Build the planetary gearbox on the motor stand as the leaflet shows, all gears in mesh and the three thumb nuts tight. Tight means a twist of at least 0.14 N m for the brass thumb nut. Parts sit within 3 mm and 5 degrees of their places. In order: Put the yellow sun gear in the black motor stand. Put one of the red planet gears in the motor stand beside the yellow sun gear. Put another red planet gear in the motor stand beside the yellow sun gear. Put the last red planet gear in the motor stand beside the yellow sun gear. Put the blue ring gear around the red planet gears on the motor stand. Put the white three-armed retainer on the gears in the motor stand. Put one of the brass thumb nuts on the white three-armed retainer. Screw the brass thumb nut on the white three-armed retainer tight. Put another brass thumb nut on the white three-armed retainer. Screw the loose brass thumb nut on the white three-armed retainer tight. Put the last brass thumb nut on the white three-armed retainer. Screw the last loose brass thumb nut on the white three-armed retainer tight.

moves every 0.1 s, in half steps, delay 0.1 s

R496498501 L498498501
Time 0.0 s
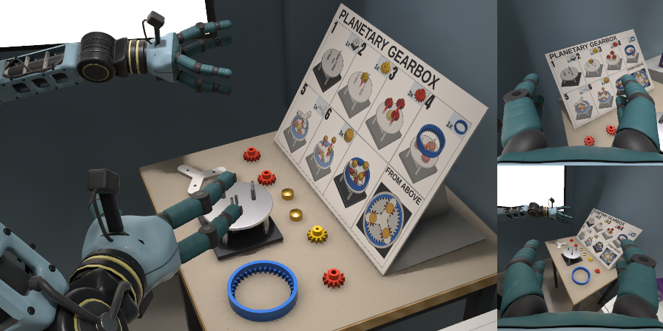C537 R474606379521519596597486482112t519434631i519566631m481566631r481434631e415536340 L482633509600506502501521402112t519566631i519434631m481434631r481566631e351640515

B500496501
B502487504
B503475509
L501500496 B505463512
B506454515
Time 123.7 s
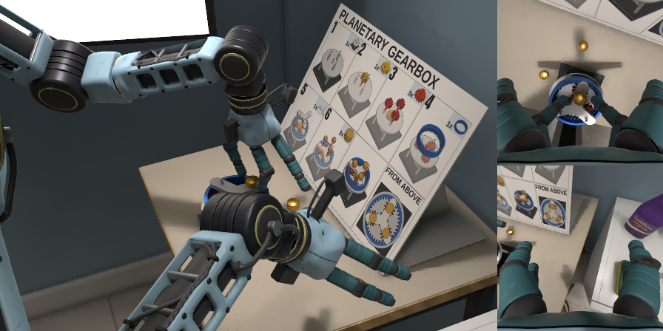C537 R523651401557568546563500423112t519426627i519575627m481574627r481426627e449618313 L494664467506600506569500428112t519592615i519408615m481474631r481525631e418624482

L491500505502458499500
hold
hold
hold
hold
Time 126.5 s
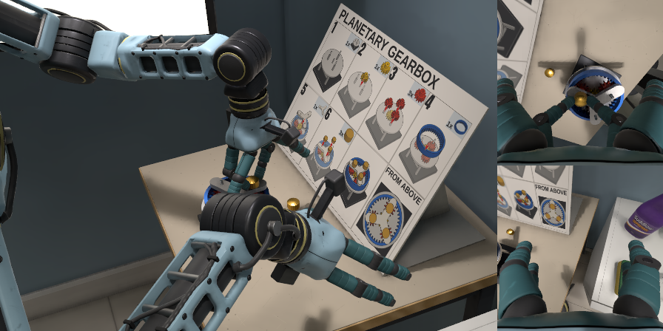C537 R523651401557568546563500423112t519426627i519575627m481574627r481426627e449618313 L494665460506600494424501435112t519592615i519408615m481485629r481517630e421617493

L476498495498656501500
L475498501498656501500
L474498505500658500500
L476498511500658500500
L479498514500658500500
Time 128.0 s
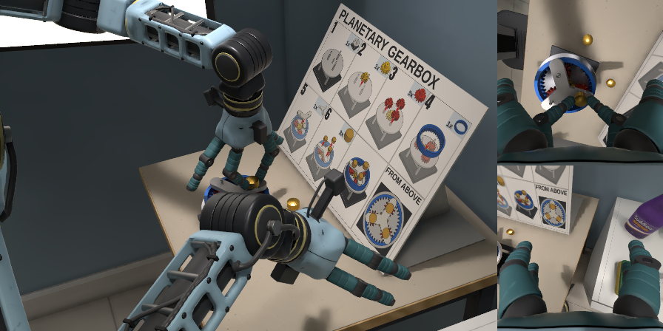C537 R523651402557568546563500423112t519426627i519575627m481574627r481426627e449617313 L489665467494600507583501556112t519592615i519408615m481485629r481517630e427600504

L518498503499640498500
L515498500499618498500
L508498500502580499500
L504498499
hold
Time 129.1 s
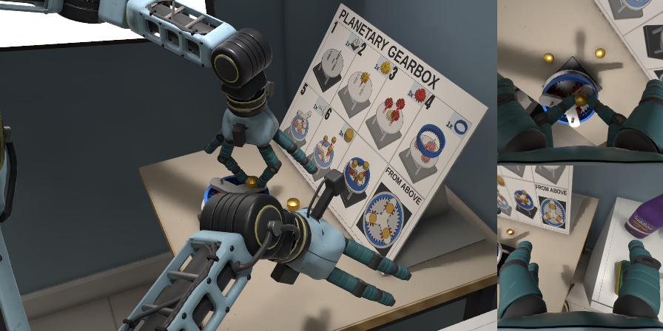C537 R523651402557568546563500423112t519426627i519575627m481574627r481426627e449617313 L493665467503600509593501462112t519592615i519408615m481484628r481518630e428596505

Lm500491500r500507500
Lm500493502r500503501
Lm500497502r500501501
Lm500500502r500499501
Lm500500502
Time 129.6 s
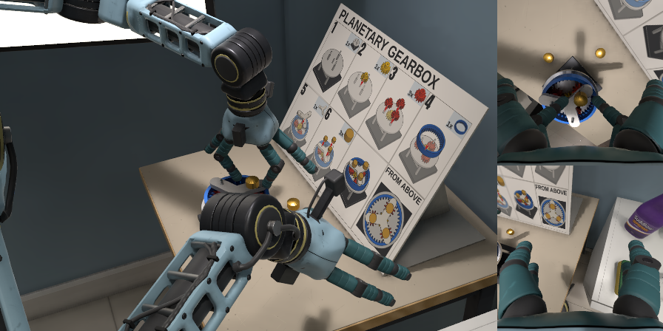C537 R523651402557568546563500423112t519426627i519575627m481574627r481426627e449617313 L493665467503600509593501462112t519592615i519408615m481475629r481526630e428596505

Lm500500502
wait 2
L492498502499468498500
L488496501499434498500e500502500
L482496501498394501500
L479498500498366501500
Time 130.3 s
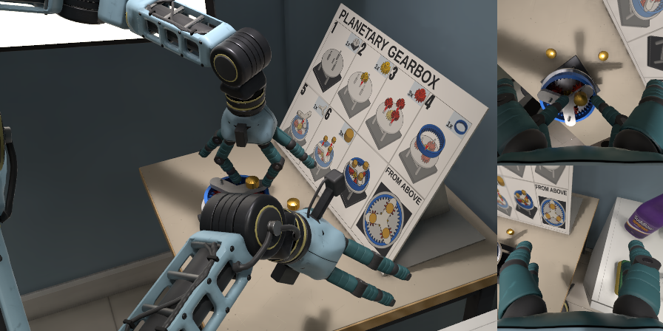C537 R523651402557568546563500423112t519426627i519575627m481574627r481426627e449617313 L492665468502600509598500481112t519592615i519408615m481475631r481526631e428597505

L478500496498350501500
L479500491500344500500
L480500487501342502500
L482498482501340502500
L486498481500340500500
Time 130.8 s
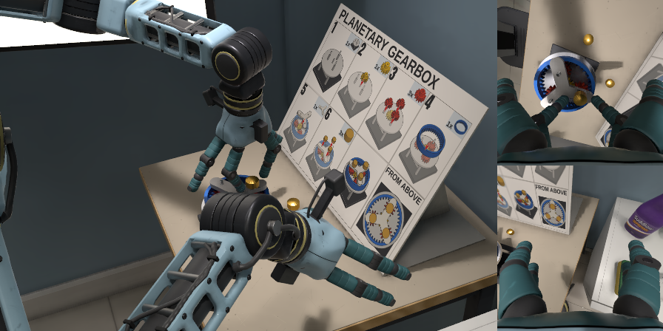C537 R523651402557568546563500423112t519426627i519575627m481574627r481426627e449618313 L489664466493600505567501575112t519592615i519408615m481475631r481526631e427601504

L490500480500340500500e492524488
L494500479500340500500
L500500479500340500500
L507500479500340500500
L511500480498340501500
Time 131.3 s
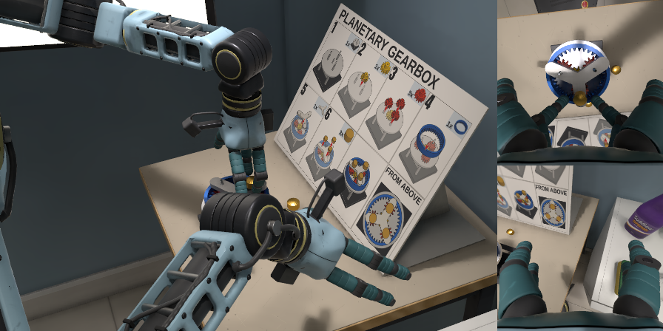C537 R523651402557568546563500423112t519426627i519575627m481574627r481426627e449617313 L488664462492600497463500593112t519592615i519408615m481475631r481525631e425606501

L515498485500340500500
L518498491500340500500
L519500495500340500500e491524484
L520500498499342498500
L520500503499342498500
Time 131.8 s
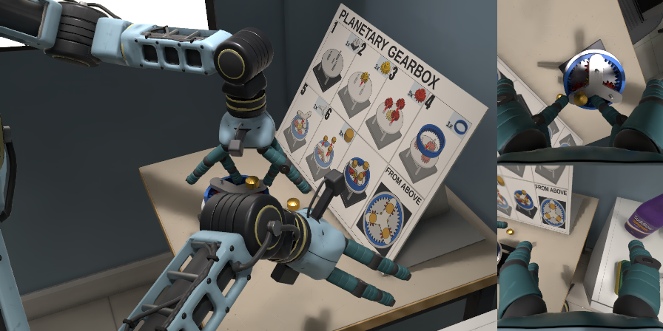C537 R523651401557568546563500423112t519426627i519575627m481574627r481426627e449617313 L491664459499600491400500508112t519592615i519408615m481475631r481525631e423612497

L519498507499340498500
L516498512499340498500
L513498517500342500500
L507502519500358500500
L504504515502380499500
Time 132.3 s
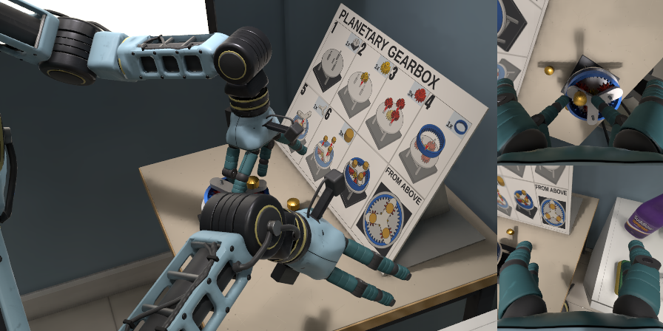C537 R523651401557568546563500423112t519426627i519575627m481574627r481426627e449618313 L495664461507600495447500415112t519592615i519408615m481475631r481525631e421618492

L501504512502420499500
L500502506501456498500
hold
hold
hold
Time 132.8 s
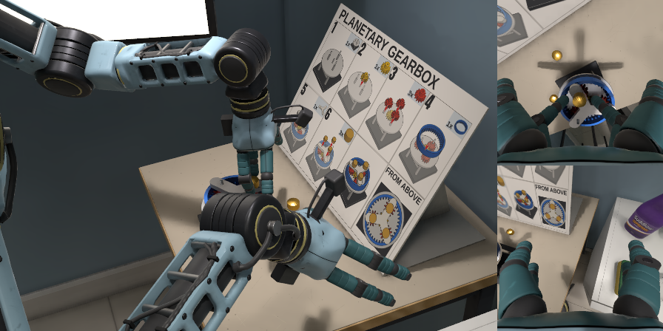C537 R523651401557568546563500423112t519426627i519575627m481574627r481426627e449618313 L496665463509600499489500401112t519592615i519408615m481475631r481525631e420620489

hold
Lm500506502r500494502
Lm500514496r500486496
Lm500515496r500485496
Lm500514495r500486495
Lm500514494r500486494
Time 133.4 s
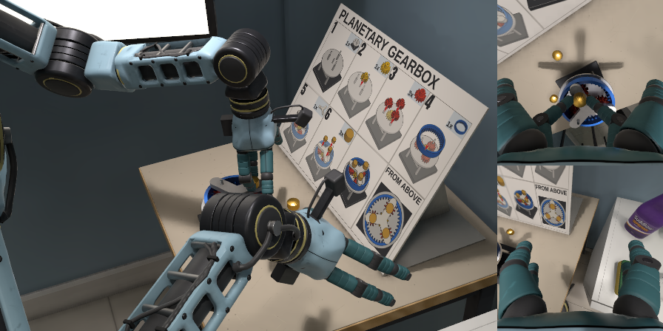C537 R523651402557568546563500423112t519426627i519575627m481574627r481426627e449618313 L496665463509600499489500401112t519592615i519408615m481483630r481516629e420621489

hold
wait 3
L496498495500532500500e505490511
L493498491500566500500
L490498486500604500500
L487496483500630500500
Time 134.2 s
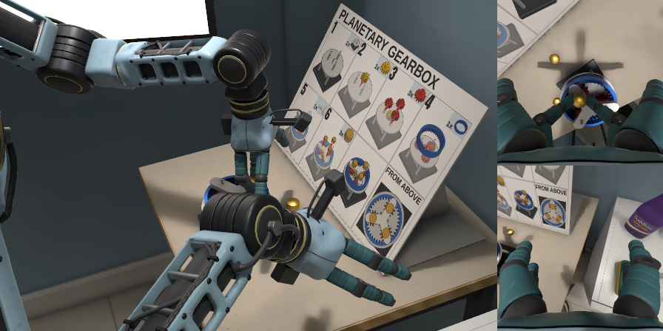C537 R523651402557568546563500423112t519426627i519575627m481574627r481426627e449618313 L496665462509600498470501405112t519592615i519408615m481484629r481515629e420620490

L481498485500644500500
L480498487500650500500
L477498492500648500500
L476498496501640502500
L479498500499620502500e512474520
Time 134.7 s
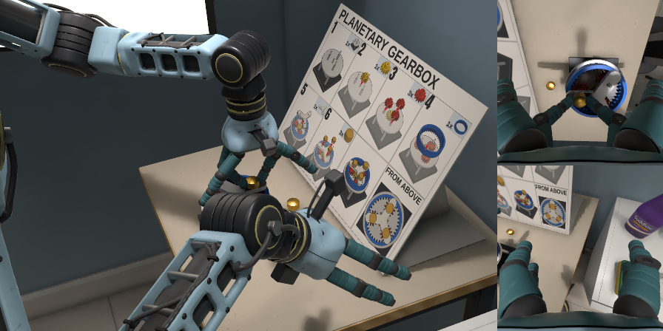C537 R523651401557568546563500423112t519426627i519575627m481574627r481426627e449618313 L493665459504600492404501472112t519592615i519408615m481484629r481515629e421616495

L482498503499600502500e511476516
L485498504498586501500e508478514
L485498504500580500500
L485498506500578500500
L485498506500578500500
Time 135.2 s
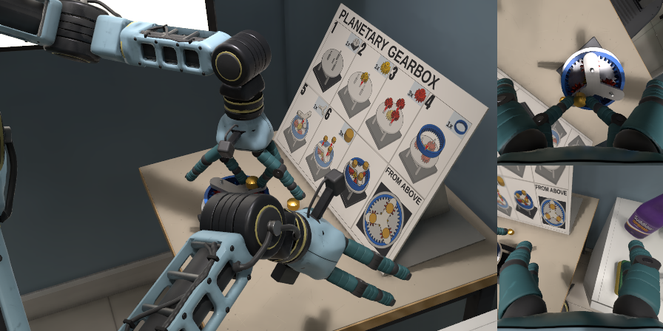C537 R523651402557568546563500423112t519426627i519575627m481574627r481426627e449617313 L490665460497600491408501538112t519592615i519408615m481484629r481515629e423611498

L488498508500578500500
L488498508500578500500
L488498510500578500500
L490498509501578502500
L491498511500578500500
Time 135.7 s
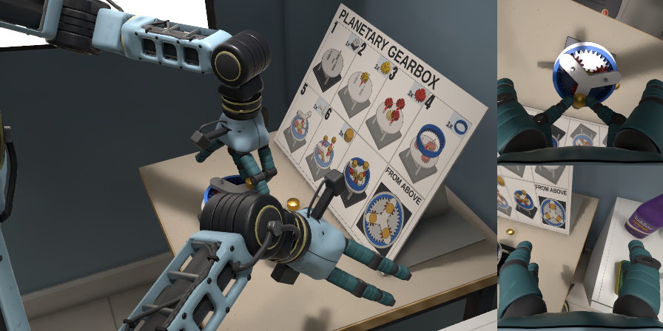C537 R523651401557568546563500423112t519426627i519575627m481574627r481426627e449617313 L488665461493600494440501580112t519592615i519408615m481483629r481515629e423609500

L496498514500576500500
L500498515500568500500
L501498512500558500500
L498498509502538499500
L497498505
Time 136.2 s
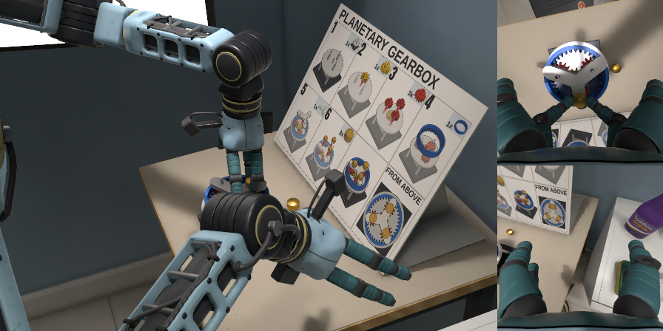C537 R523651402557568546563500423112t519426627i519575627m481574627r481426627e449617313 L487665463491600498484501599112t519592615i519408615m481484629r481515629e425606501

hold
L499498502500502500500
hold
hold
hold
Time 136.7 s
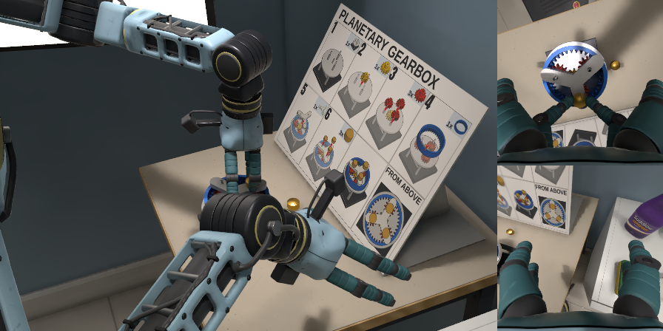C537 R523651401557568546563500423112t519426627i519575627m481574627r481426627e449617313 L487665463491600499489500599112t519592615i519408615m481484629r481515629e425606501

Lm500492500r500508500
Lm500493499r500507499
Lm500494498r500506498
Lm500492500r500509500
Lm500496502r500506502
Lr500503502
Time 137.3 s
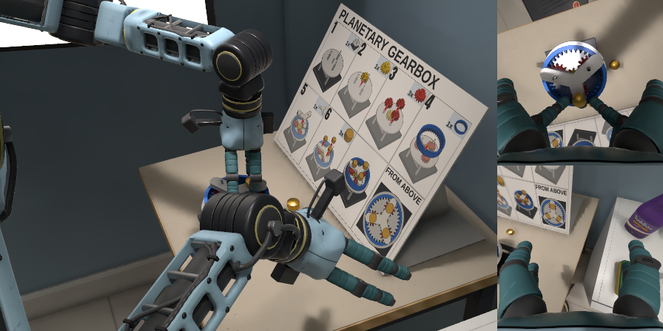C537 R523651402557568546563500423112t519426627i519575627m481574627r481426627e449617313 L487665463491600499489500599112t519592615i519408615m481475628r481524628e425606501

Lm500500502r500501502
hold
Lr500500501
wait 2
L496494501
L496488501
L496480501
L496474501
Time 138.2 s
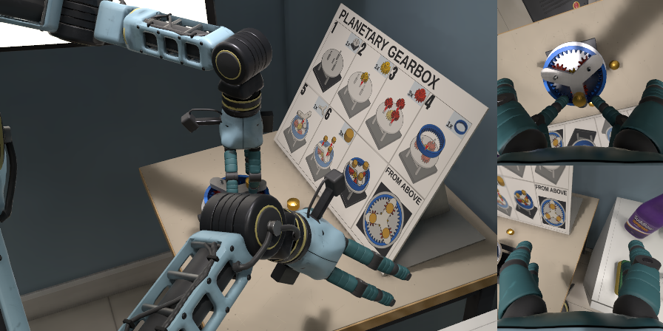C537 R523651402557568546563500423112t519426627i519575627m481574627r481426627e449617313 L487664463491600499489500599112t519592615i519408615m481474631r481526631e425606502

L498468501
L498466501
L498474501
L496484499
hold
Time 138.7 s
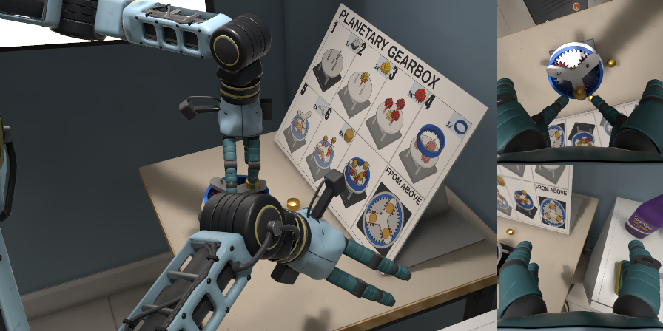C537 R523651401557568546563500423112t519426627i519575627m481574627r481426627e449617313 L487659463491600499489500599112t519592615i519408615m481474631r481526631e425604503

hold
hold
L503494503502484499500t500484510i500524514m500503500r500497500
L512488507503464497500t500462516i500538516
L524482512507434496500
L532480516509406493500t500475507i500524506
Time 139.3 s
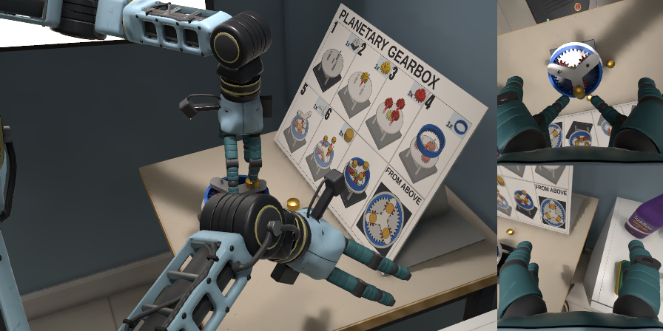C537 R523651402557568546563500423112t519426627i519575627m481574627r481426627e449617313 L488658464491600499483500598112t519577625i519424625m481476631r481524631e426604502

L537484519510388493500t500485501i500516501e516496483
L538490518509378493500t500487500i500513500e515496481
L539498520509374493500t500489500i500512500
L539504520508372491500t500488500i500513500
L539510520508372491500t500488500i500513500
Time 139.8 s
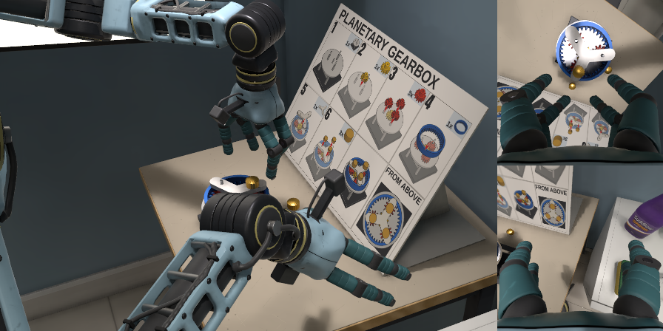C537 R523651402557568546563500423112t519426627i519575627m481574627r481426627e449617313 L495655467495600500421496562074t519544631i519454631m481477631r481523631e428603499

L537516519506372492500t500488500i500513500
L536520517506370492500t500488500i500512500
L534524515506370492500t500489500i500512500
L534526515506370492500t500494499i500509499m500509498r500491498
L534530515504372493500t500496500i500504500m500500501r500500501
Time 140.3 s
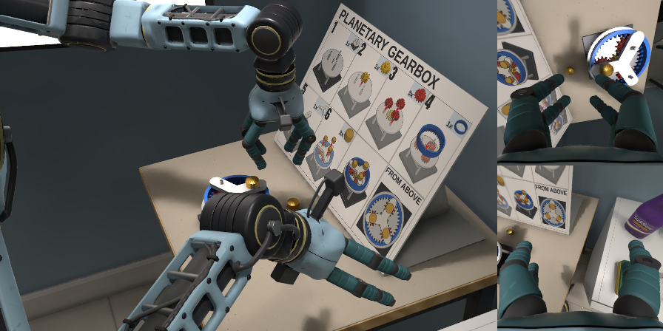C537 R523651402557568546563500423112t519426627i519575627m481574627r481426627e449617313 L503658471498600502403499477039t519527631i519471631m481477631r481523631e431605492

L532534516504372491500t500494498i500508498m500508498r500492498
L528540517501372489500t500487496i500518494m500515494r500485494e513500467
L523550516500372485500t500500501i500501501m500496501r500504501e505506476
L521558517499374482500t500504502i500496502m500492502r500508502
L516562514496386480500
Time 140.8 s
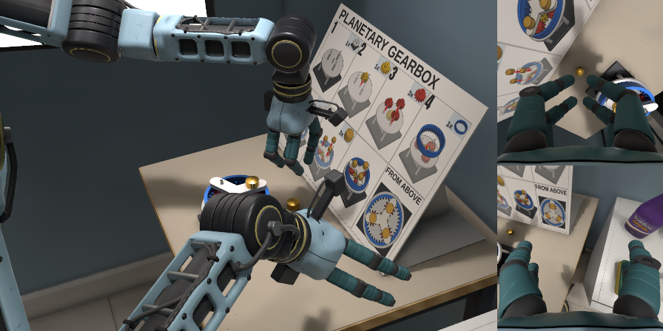C537 R523651401557568546563500423112t519426627i519575627m481574627r481426627e449618313 L509666474501600503457503410014t519516629i519486628m481489628r481512628e434605485

L512560513494400479500
L505550509495424481500
L502538508496448485500t500501500
L499522504497470490500
hold
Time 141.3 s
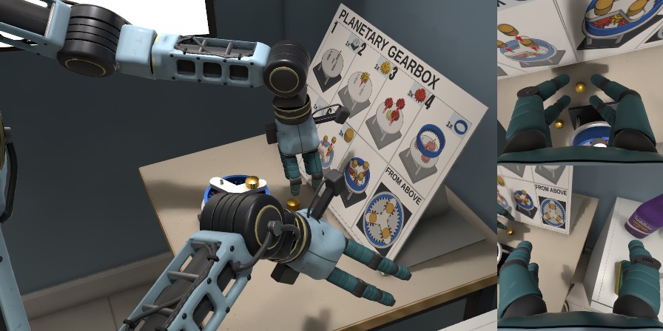C537 R523651402557568546563500423112t519426627i519575627m481574627r481426627e449617313 L513677476510599504521502402029t519523631i519478631m481477631r481523631e432609483

hold
hold
hold
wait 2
L496512501
L496526499
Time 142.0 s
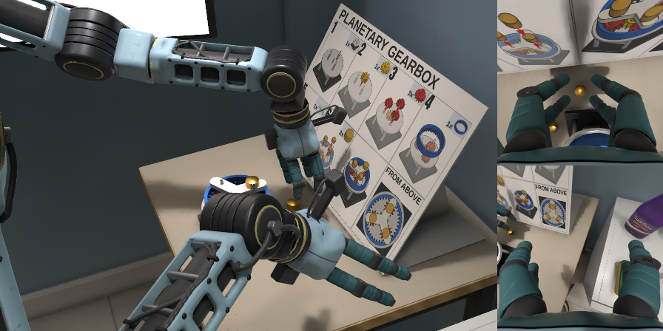C537 R523651402557568546563500423112t519426627i519575627m481574627r481426627e449617313 L513678476512599504527500404029t519523631i519477631m481477631r481523631e431610483

L496536499
L496536499
L496530499
L496524501
L498516501
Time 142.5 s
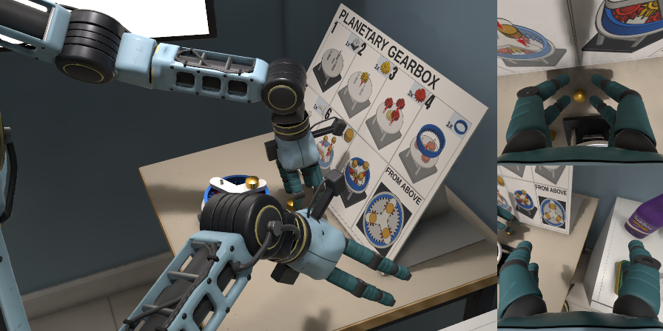C537 R523651401557568546563500423112t519426627i519575627m481574627r481426627e449618313 L512684476512599504527500404029t519523631i519477631m481477631r481523631e432610480

L498510501
hold
hold
hold
hold
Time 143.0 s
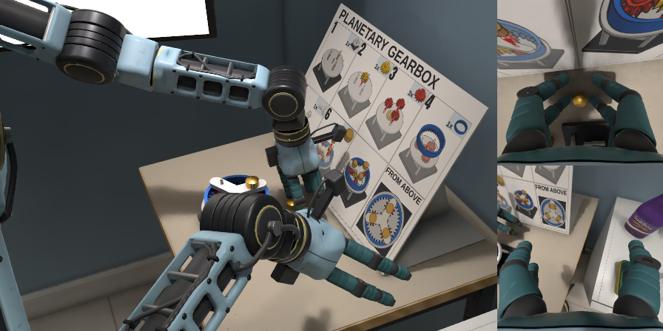C537 R523651402557568546563500423112t519426627i519575627m481574627r481426627e449618313 L513687476512599504527500404029t519523631i519477631m481477631r481523631e433609478

Lt500495500i500505500m500510500r500490500
hold
Lt500495500i500505500m500505500r500495500
Lt500494500i500505500
Lt500495500i500505500
Lt500495498i500507497m500510497r500490497
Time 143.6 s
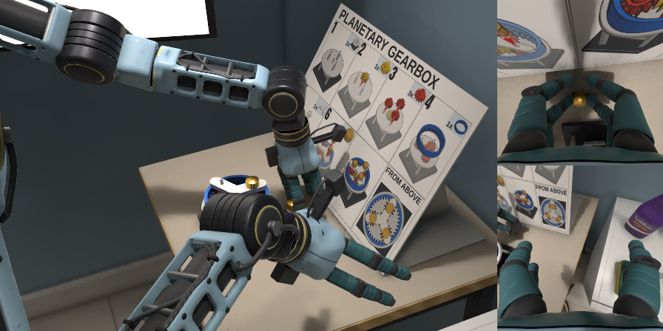C537 R523651401557568546563500423112t519426627i519575627m481574627r481426627e449618313 L513687476512599504527500404016t519516631i519483631m481483631r481518631e433609478

Lt500491495i500516493m500520492r500480492
Lt500488493i500521489m500526488r500474488
Lt500491496i500515492m500523489r500477489
Lt500495498i500508496
Lt500496499i500507497m500522490r500478490
hold
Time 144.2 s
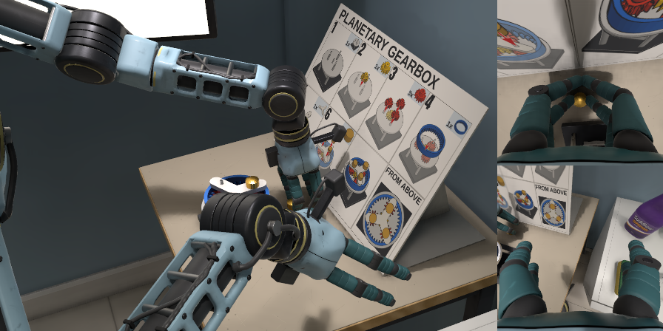C537 R523651402557568546563500423112t519426627i519575627m481574627r481426627e449618313 L513687476512599504527500404000t519508628i519496626m481485631r481515631e433609478

Li500506497r500479490
Lt500497499m500521491r500479491
Li500505497m500520491r500480491
Lt500498499i500504498m500519492r500481492
L496496501m500518492r500482492
L496492501i500503498
L496482501t500498499
L496470501
L496460501i500504498m500519492
L496454501i500505498r500481492
L496460501t500497499
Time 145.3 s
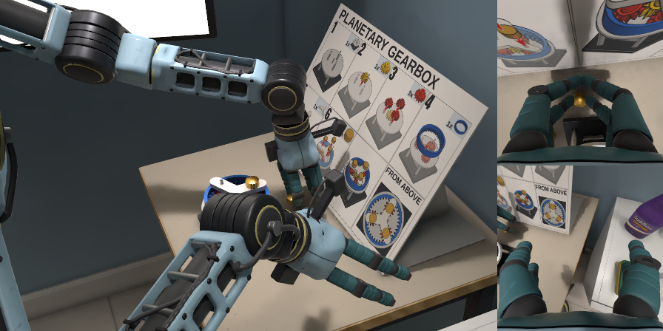C537 R523651402557568546563500423112t519426627i519575627m481574627r481426627e449617313 L513683476512599504527500404000t519508628i519495626m481485631r481515631e432610480

L496472501
hold
hold
Lt500498499i500504498
Lm500518492r500482492
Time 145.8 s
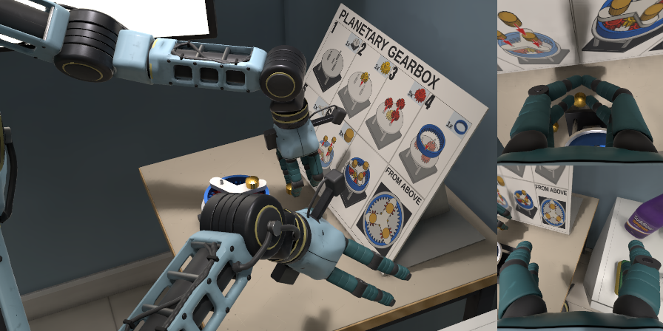C537 R523651401557568546563500423112t519426627i519575627m481574627r481426627e449617313 L513678476512599504527500404000t519508628i519496627m481485631r481515631e431611483

Lt500513503i500491504
Lt500521504i500487504
Lt500527505i500486505
Lt500527503i500485504
Lt500528499i500485503
Lt500528496i500485502
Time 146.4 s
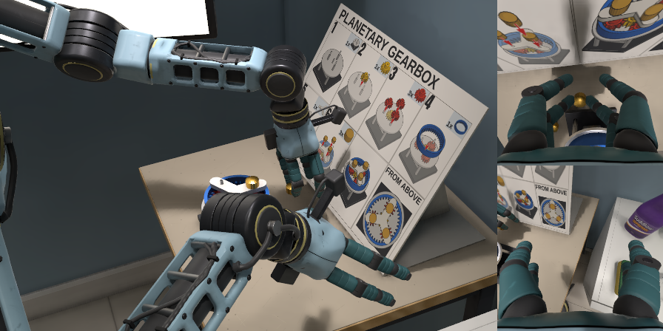C537 R523651402557568546563500423112t519426627i519575627m481574627r481426627e449617313 L513678476512599504527500404043t519539633i519480632m481485631r481515631e431611483

Lt500528493i500484501
Lt500524492i500484500
Lt500519493i500484500
Lt500514494i500484499
Lt500511495i500484498
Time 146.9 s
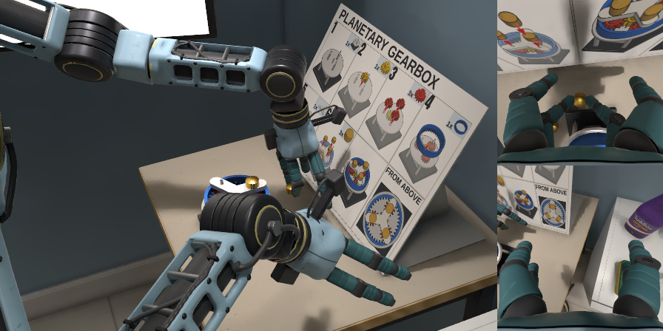C537 R523651402557568546563500423112t519426627i519575627m481574627r481426627e449617313 L513678476512599504527500404103t519577624i519458633m481485631r481515631e431611483

Lt500510494i500484497
hold
hold
Lt500497503i500498501
Lt500504497i500494499
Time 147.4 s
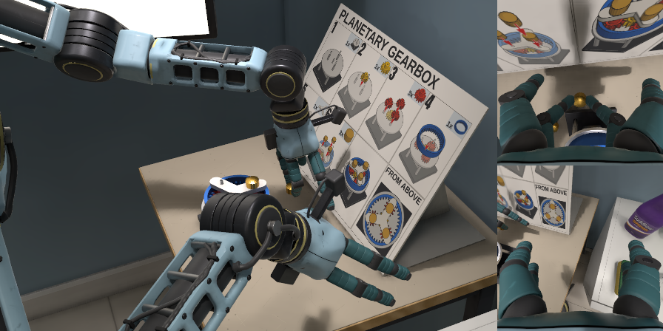C537 R523651402557568546563500423112t519426627i519575627m481574627r481426627e449617313 L513678476512599504527500404112t519588618i519440631m481485631r481515631e431611483

Lt500504497i500487496
Li500485494
Li500485493
Li500487494
Li500490495
Li500492496
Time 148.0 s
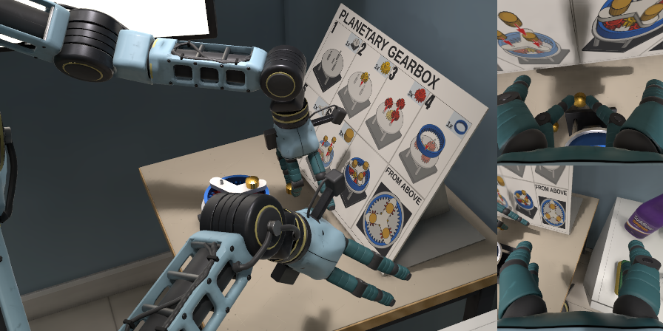C537 R523651401557568546563500423112t519426627i519575627m481574627r481426627e449617313 L513678476512599504527500404112t519592615i519423625m481485631r481515631e431611483

Li500493496
hold
hold
L494480500502502499500
L490456501506504500500
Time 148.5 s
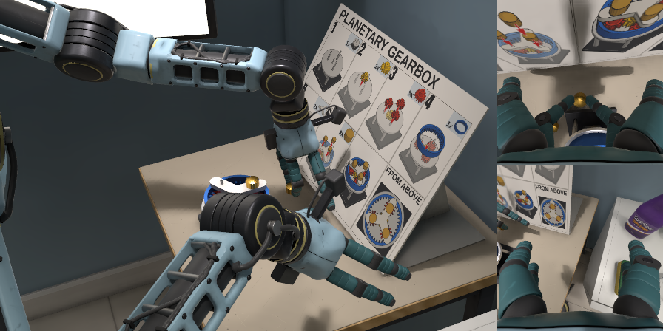C537 R523651402557568546563500423112t519426627i519575627m481574627r481426627e449617313 L513678476512599504527500404112t519592615i519414619m481485631r481515631e431611483

L480420497509506502500e491498534
L469394492511508503500e489494541
L452386476e483500542
L436394458505502503500
L419428434498494501500
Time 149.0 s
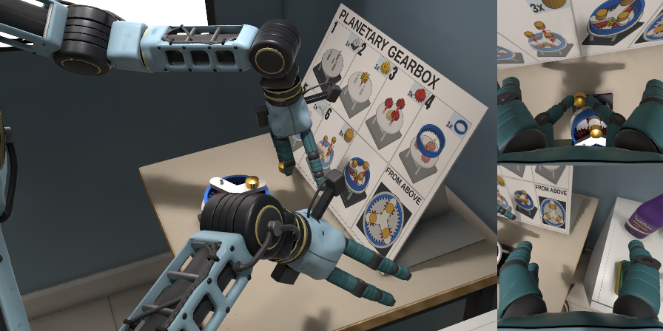C537 R523651402557568546563500423112t519426627i519575627m481574627r481426627e449617313 L509663475512599509523506403112t519592615i519413619m481485631r481515631e428611489

L408466418494488500500
L409502416492484500500
L417526422490484501500
L437532441492486500500
L455530459494490502500
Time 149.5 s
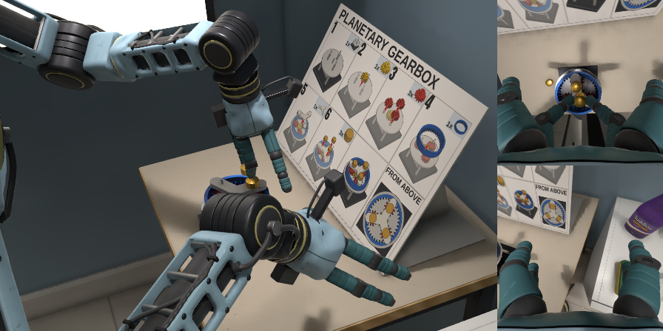C537 R523651401557568546563500423112t519426627i519575627m481574627r481426627e449617313 L493656460513599507530503405112t519592615i519413619m481485631r481515631e420620491

L475518478496494501500
hold
hold
hold
L496498501
